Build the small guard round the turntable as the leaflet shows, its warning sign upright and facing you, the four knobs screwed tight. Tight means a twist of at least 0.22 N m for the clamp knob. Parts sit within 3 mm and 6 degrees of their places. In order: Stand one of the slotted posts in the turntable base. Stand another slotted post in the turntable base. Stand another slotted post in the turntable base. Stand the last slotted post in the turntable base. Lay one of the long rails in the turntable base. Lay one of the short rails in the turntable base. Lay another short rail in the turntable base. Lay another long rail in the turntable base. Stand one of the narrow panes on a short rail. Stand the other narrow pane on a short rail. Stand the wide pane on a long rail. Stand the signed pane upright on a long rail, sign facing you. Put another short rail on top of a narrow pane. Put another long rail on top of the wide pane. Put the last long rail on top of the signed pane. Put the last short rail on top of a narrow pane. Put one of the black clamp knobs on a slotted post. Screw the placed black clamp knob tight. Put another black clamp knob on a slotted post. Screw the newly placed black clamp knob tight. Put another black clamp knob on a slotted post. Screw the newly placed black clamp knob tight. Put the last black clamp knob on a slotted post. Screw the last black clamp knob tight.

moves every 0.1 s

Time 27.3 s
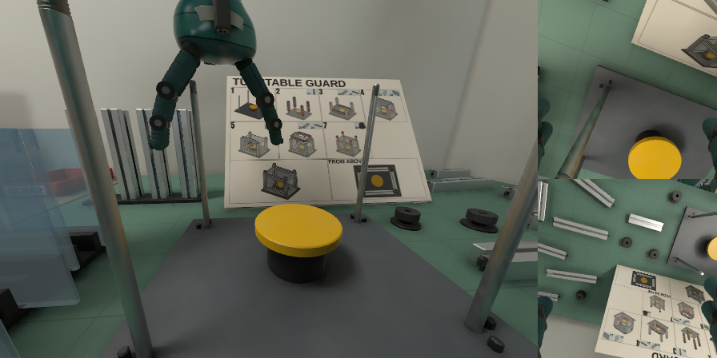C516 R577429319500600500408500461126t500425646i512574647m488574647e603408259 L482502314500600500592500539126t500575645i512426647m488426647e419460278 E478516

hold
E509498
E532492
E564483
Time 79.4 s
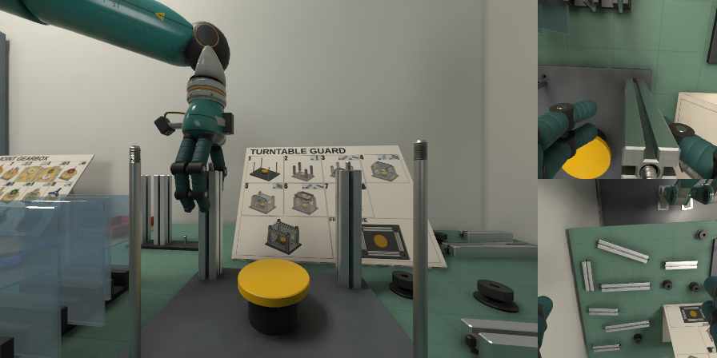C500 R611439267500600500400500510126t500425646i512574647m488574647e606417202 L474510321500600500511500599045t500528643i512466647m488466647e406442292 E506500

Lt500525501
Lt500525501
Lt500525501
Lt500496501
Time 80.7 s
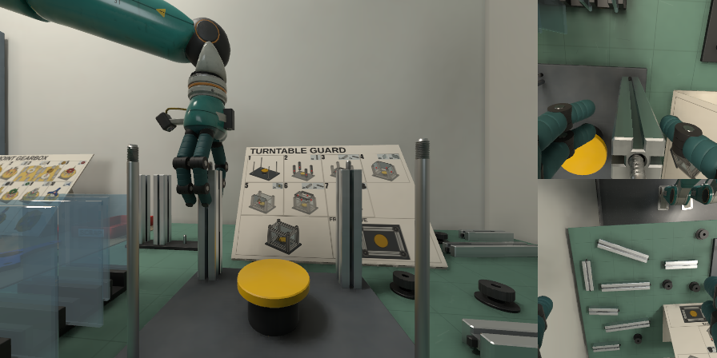C499 R613435267500600500400500510126t500425646i512574647m488574647e608413202 L476504322501600501511499599056t500537646i512464647m488465647e408438291 E506500

L500479500
L499473500499499501500
L499468500
L498467502
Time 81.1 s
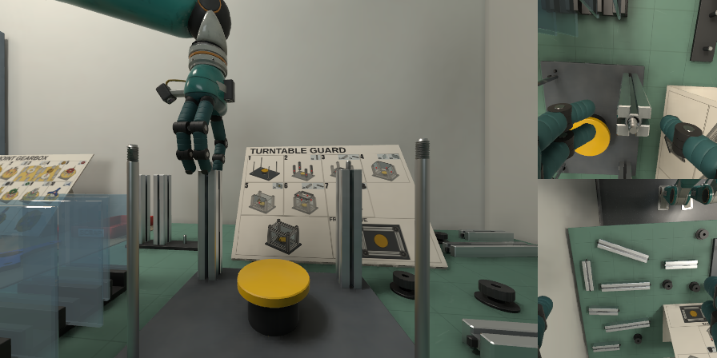C499 R613435267500600500400500510126t500425646i512574647m488574647e608413202 L476492322500600500510500600056t500537646i512464647m488465647e409434289 E506500

L495469505
L486478513
L477490521
L471498526e492503498
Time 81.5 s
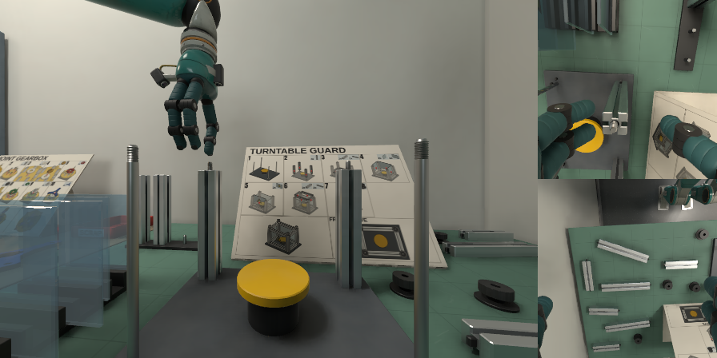C499 R613435267500600500400500510126t500425646i512574647m488574647e607413202 L469484329500600500510500600056t500537646i512464647m488465647e407432288 E506500

L468501529
L468502530
L469503530
L469502529
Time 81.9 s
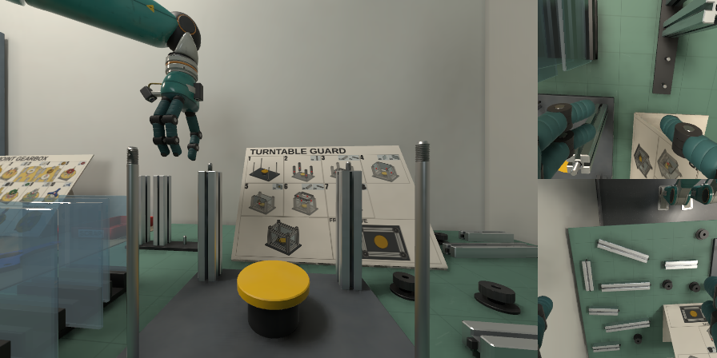C499 R613436267500600500400500510126t500425646i512574647m488574647e608413202 L455485342500600500510500600056t500537646i512464647m488465647e405436288 E506500

L468500528
L468499528
L470499529
L472500528
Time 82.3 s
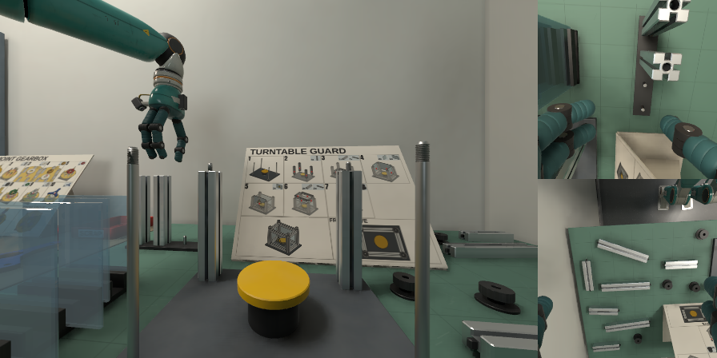C500 R611439267500600500400500510126t500425646i512574647m488574647e606417202 L440488354500600500510500600056t500537646i512464647m488465647e404442290 E506500

L473502527
L478511521
L485523513
L492531507
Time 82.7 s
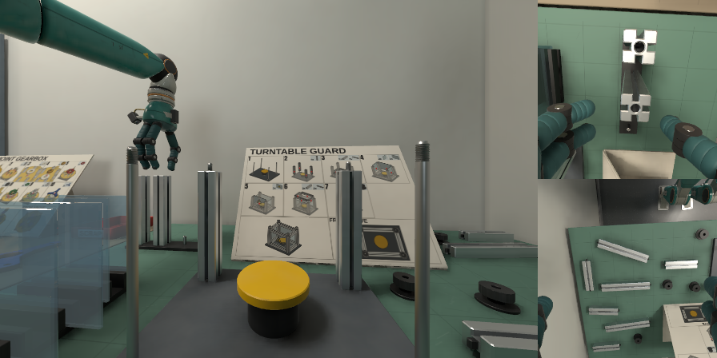C499 R613435267500600500400500510126t500425646i512574647m488574647e608413202 L433490362500600500510500600056t500537646i512464647m488465647e408443293 E506500

L497534503
L500531501e494508501
L500526500500499500500
L501519499
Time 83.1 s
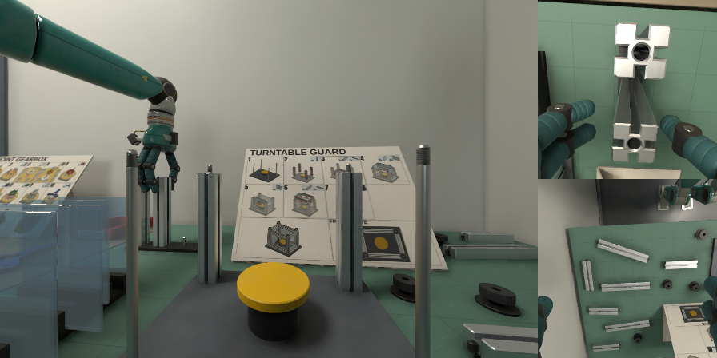C500 R613436268500600500400500510126t500425646i512574647m488574647e608413203 L432504364500600500509500600056t500537646i512464647m488465647e405448295 E506500

L500517499500500500500
L500508501
L500503501
hold
hold
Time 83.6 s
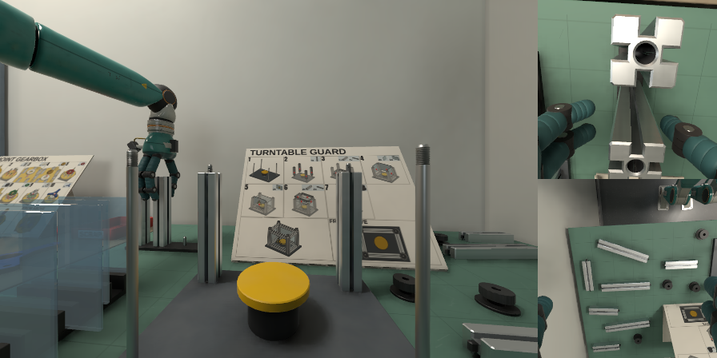C500 R613436268500600500400500510126t500425646i512574647m488574647e608413203 L432508364500600500509500600056t500537646i512464647m488465647e404449295 E506500

Lt500495500i500505500m500505500
hold
Lt500495500i500505500m500505500
Lt500495500i500505500m500505500
